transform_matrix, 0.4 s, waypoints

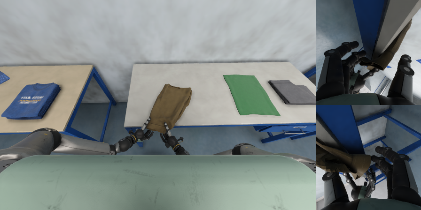R 381 -48 745, 79 50 -35, -42 3 -91, 88, tips 0 -93 135, 23 25 147, 0 13 147, -23 25 146. L 393 63 778, 60 -62 -50, 61 -5 79, 86, tips 0 91 137, 23 -31 147, 0 -13 147, -23 -25 147. Base. Head 0 58. Camera 122 1 1566, 53 0 -85, 0 -100 0
right matrix: 0.439 -0.423 0.793 0.381 -0.867 0.032 0.497 -0.048 -0.236 -0.905 -0.353 0.745; gripper: 0.088; thumb: 0.000 -0.093 0.135; index: 0.023 0.025 0.147; middle: 0.000 0.013 0.147; ring: -0.023 0.025 0.146
left matrix: 0.517 0.608 0.603 0.393 0.782 -0.049 -0.621 0.063 -0.348 0.792 -0.501 0.778; gripper: 0.086; thumb: 0.000 0.091 0.137; index: 0.023 -0.031 0.147; middle: 0.000 -0.013 0.147; ring: -0.023 -0.025 0.147
base: 0.000 0.000 0.000
head: 0.001 1.012

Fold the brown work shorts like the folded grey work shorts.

right matrix: 0.404 -0.527 0.748 0.386 -0.867 0.041 0.497 -0.049 -0.293 -0.849 -0.440 0.805; thumb: 0.000 -0.094 0.134; index: 0.023 0.025 0.146; middle: 0.000 0.014 0.147; ring: -0.023 0.025 0.147
left matrix: 0.516 0.609 0.603 0.397 0.783 -0.049 -0.621 0.063 -0.348 0.792 -0.501 0.808; middle: 0.000 -0.013 0.146
